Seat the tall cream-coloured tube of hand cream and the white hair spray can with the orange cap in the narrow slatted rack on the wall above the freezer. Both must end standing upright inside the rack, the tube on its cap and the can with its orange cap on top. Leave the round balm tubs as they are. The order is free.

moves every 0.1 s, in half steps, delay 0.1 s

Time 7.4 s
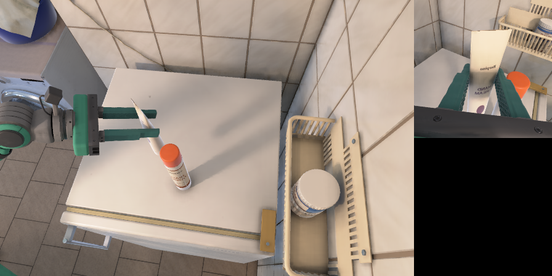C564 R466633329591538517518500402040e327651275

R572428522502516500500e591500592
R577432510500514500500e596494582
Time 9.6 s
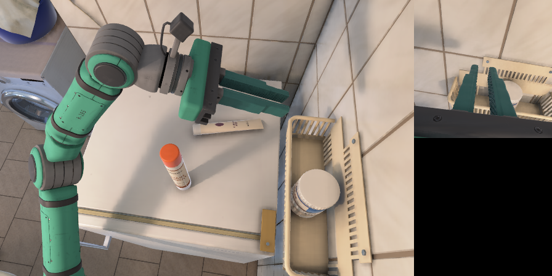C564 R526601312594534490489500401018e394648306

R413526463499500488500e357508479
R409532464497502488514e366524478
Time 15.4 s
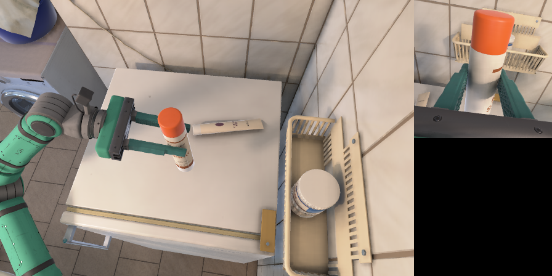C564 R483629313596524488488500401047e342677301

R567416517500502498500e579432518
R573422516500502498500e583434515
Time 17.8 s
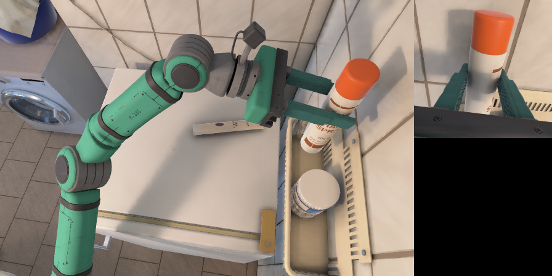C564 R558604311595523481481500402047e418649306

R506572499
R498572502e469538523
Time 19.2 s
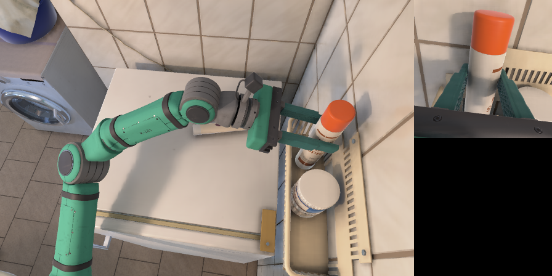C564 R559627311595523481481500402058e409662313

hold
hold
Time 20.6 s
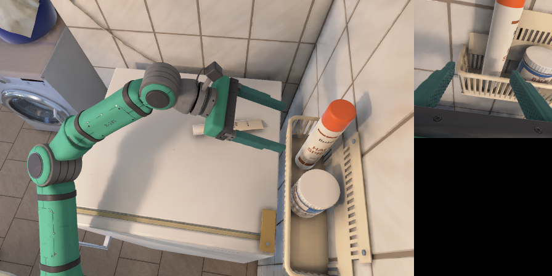C564 R532639325588547488487499401096e391658311

R447576567504490537500e499474488
R447578569502490536506e507472487
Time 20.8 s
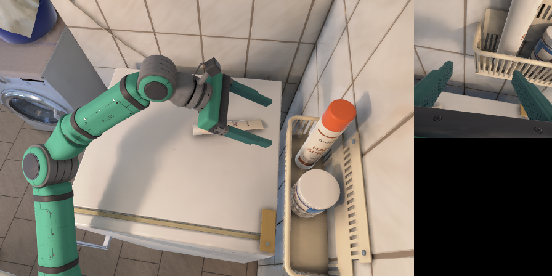C564 R527648333581558492491500400103e390655310

R451576563502490538500
R454574560502490538500
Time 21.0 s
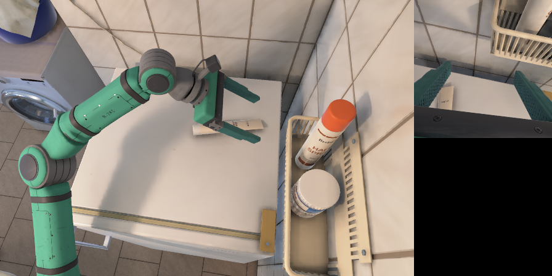C564 R522654338575566495493500400109e390654310

R460570554500490536500
R463566550500490536500e546494499
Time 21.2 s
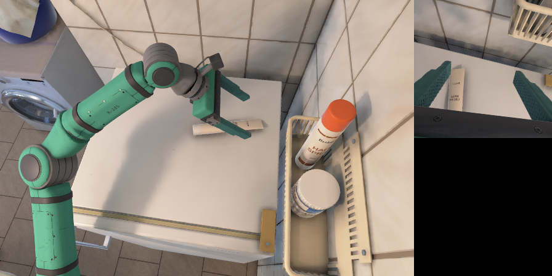C564 R516664347563578498498500400109e395652309

R467560543500490538500e558500502
R474554536500490538504
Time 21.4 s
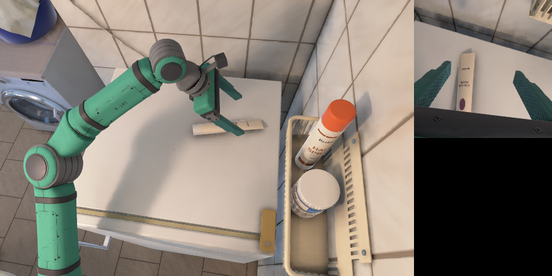C564 R512671352552585500501499400109e400652309

R479546528498490536500
R484536518499492532500
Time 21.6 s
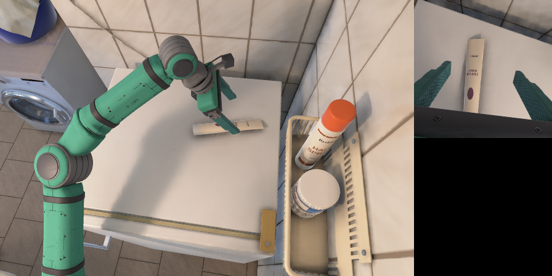C564 R510677355540592502505499400113e408652308

R491526511500494524500
R495514506500496516500
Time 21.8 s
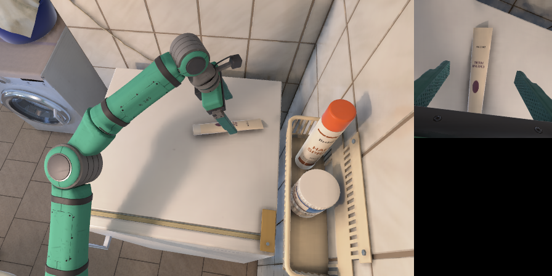C564 R508681357530595502508499400113e413651307

hold
R502500500500500502503
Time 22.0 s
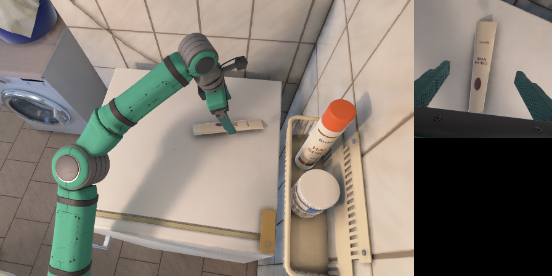C564 R508682358525597502509500400113e415651307

R500500502
R500500500500500500496
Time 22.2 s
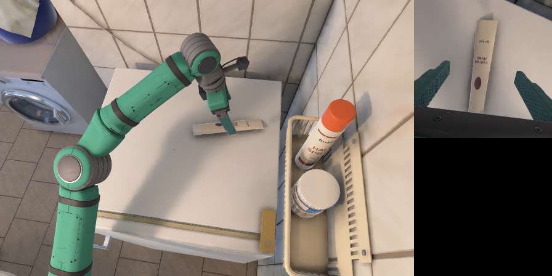C564 R508682358525597502509500400114e416651307

hold
R500500500
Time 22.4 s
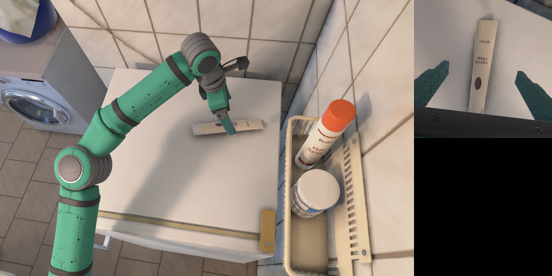C564 R508682358525597502509500400110e416651307

hold
hold
hold
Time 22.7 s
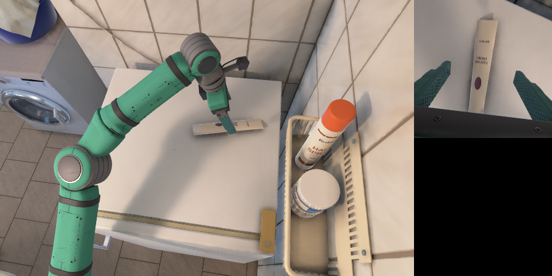C564 R508682358525597502509500400110e416651307

R504512500500500500491
R508528501500498500475
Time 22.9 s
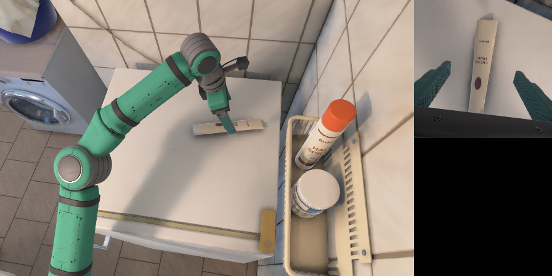C564 R508683358525597502509500400101e416651307

R512550503
R514566501500500500493e488524515
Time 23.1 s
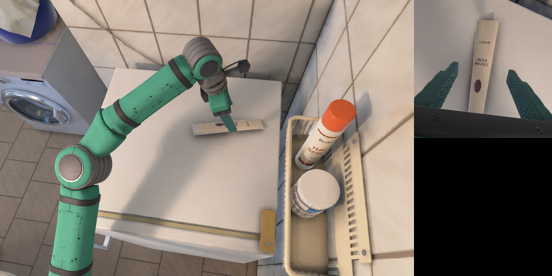C564 R509686358525597502510500400085e415652308

R516566502
R514554499500500500497
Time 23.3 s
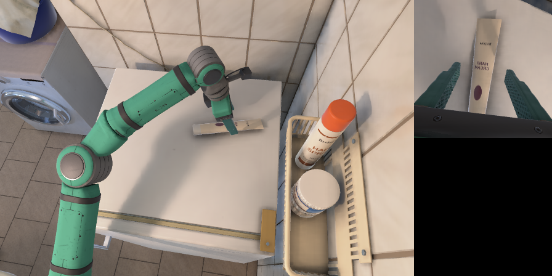C564 R510694358525597502510500400078e414655309

R510544501
R508530501
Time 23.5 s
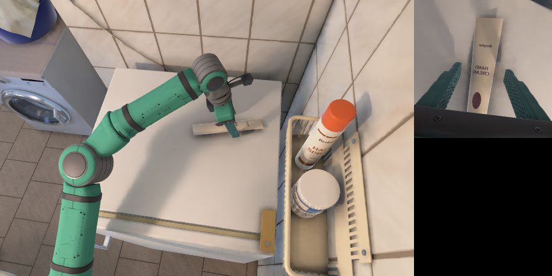C564 R512700358525597502510500400075e413659311

R504516500
hold
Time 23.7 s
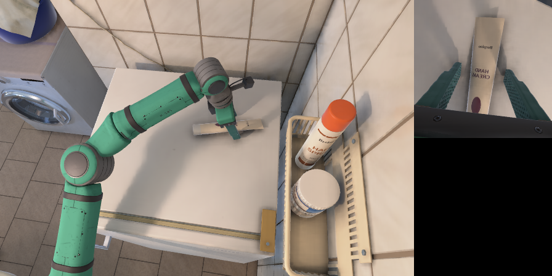C564 R513702358525597502510500400075e413660312

hold
R500500502500500500460
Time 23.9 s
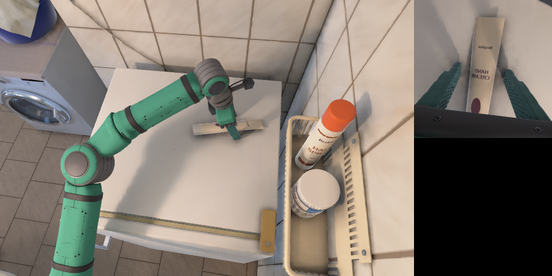C564 R513702358525597502510500400075e413660312

R500500500500500500460
R500500500500500500460
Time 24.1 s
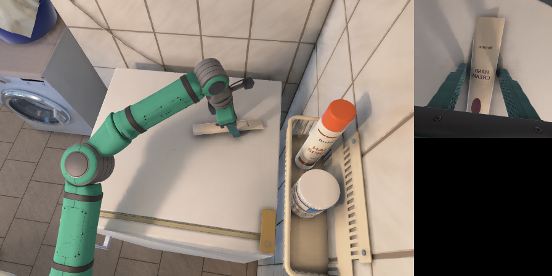C564 R513702358525597502510500400043e413660312

R500498500500500500490
R500498500500500500490
R500500500500500500490
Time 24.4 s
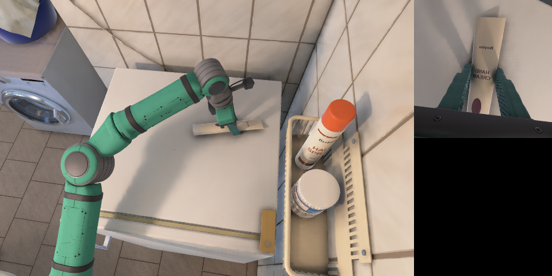C564 R513702358525597502510500400041e413660312

hold
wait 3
R500482500
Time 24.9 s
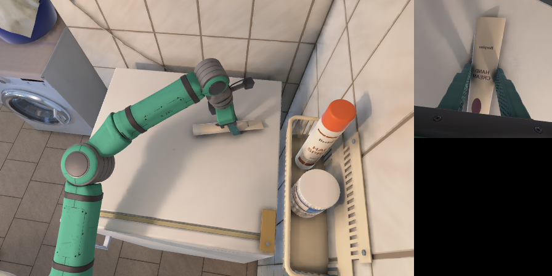C564 R513702358524597502510500400041e414660312

R500462500500500498500
R501436494501504488500e487474491
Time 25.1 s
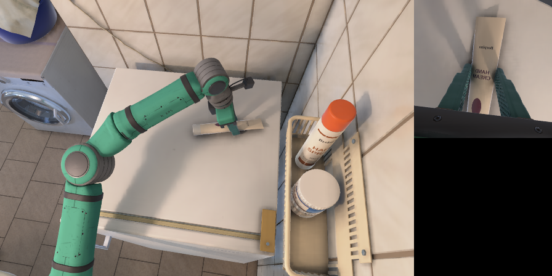C564 R513700358525597502510500400041e414659311

R501414490502506478500
R500400478503508470500
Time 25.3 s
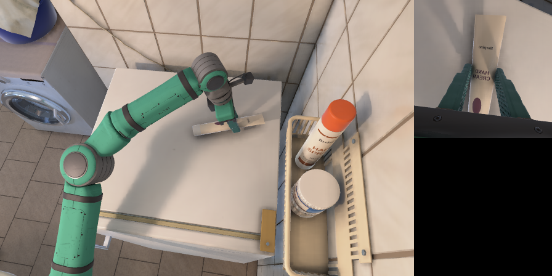C564 R513692358530595502508500400041e411656310

R501400468504510466500
R496400457502512464500e424490496
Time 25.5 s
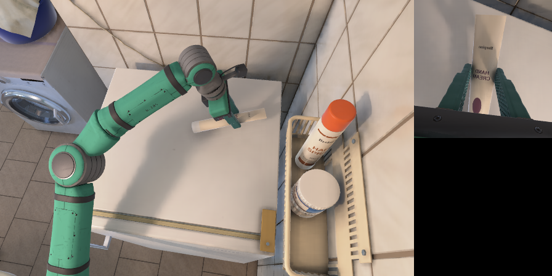C564 R513681355541591502505500400041e403654310

R497404449500512464500e426494494
R498406441498510464500
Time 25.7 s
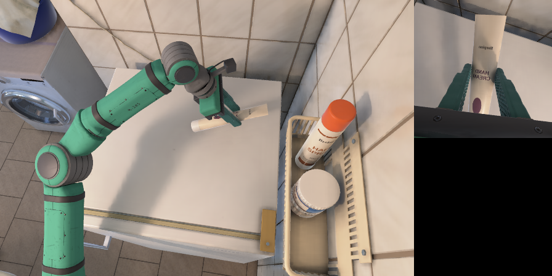C564 R512671350553585501501501400041e395653309

R499410434498510464500
R497412429498510464500
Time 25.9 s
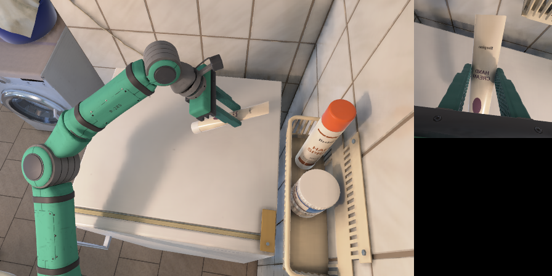C564 R512661343564577499498500400041e388654309

R500414426498510464500e442520500
R500416420496510463500e448522499
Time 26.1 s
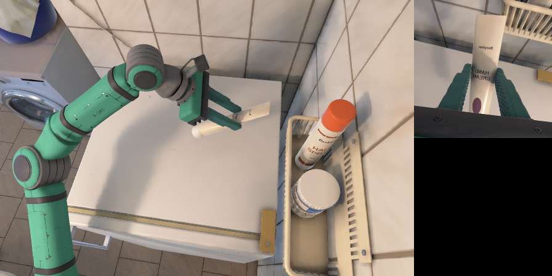C564 R512654338572570497495500400041e385655309

R501420416496510463500e454526501
R501422414496510463500e459532504
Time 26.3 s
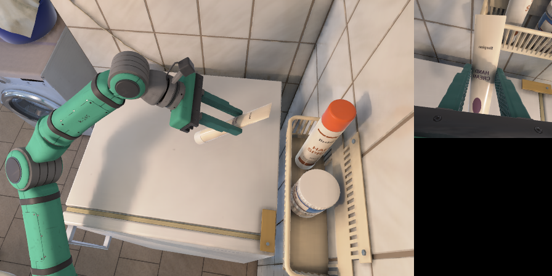C564 R512644329580559494492500400041e379657309

R503424412496510463500e467534505
R505426410496510463500e471530505
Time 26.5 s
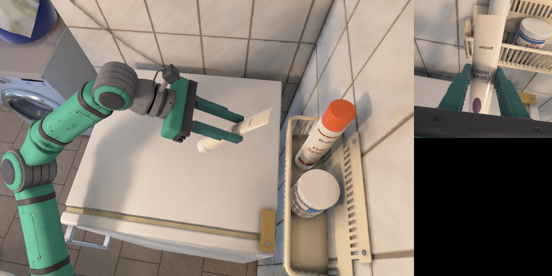C564 R512634317589545489488500401041e372662310

R505430408494508463500e464514494
R506432406494508463500e458494482
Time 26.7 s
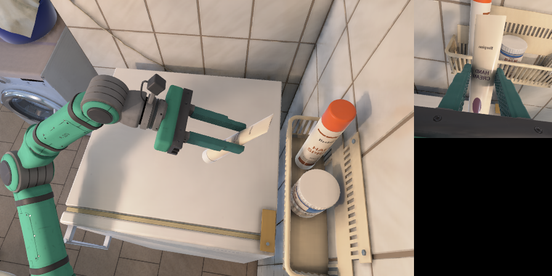C564 R512626307593533486485500401041e369663309

R506434406494508463500e456484475
R510438406494510463500e464482476
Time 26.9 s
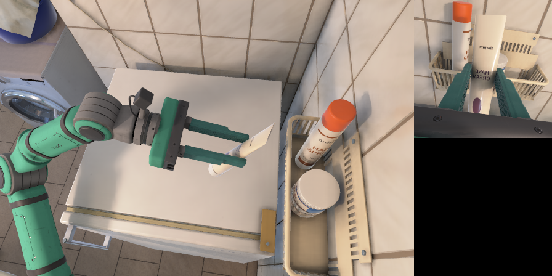C564 R512619297597519483482500402041e364661306

R512442407494510463500e476482481
R515448413492508465500e487482487
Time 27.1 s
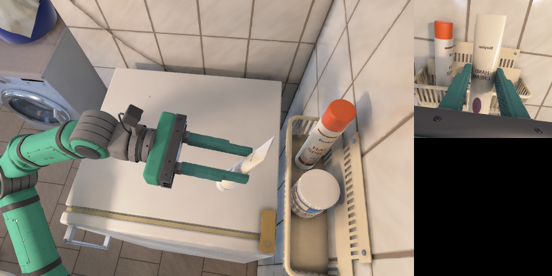C564 R513612287598506479479500402041e360658304

R517452417492508465500e499484490
R522460428492510465500e512488499
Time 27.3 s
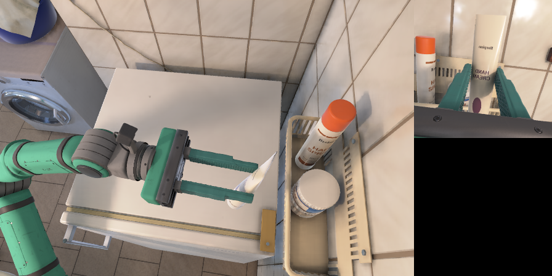C564 R515606277597492477477500403041e360656302

R522468442493508469500
R522480466494506477500
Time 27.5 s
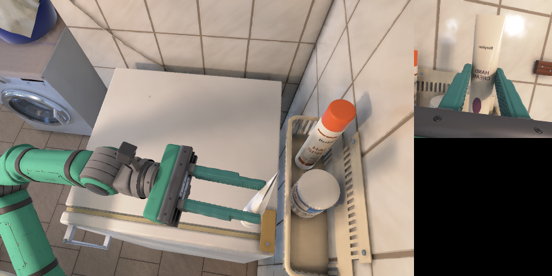C564 R516603271595482474474500403041e361655302

R516490484495504485500
R508496497
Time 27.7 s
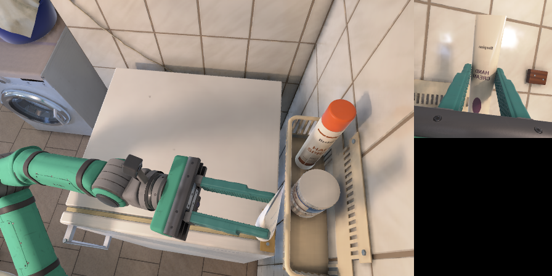C564 R519601267592472473472500404041e365655304

hold
hold
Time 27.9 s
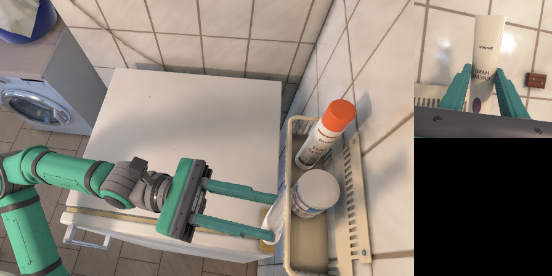C564 R520600266591470472471500404041e365655304

hold
R514502499502504502500
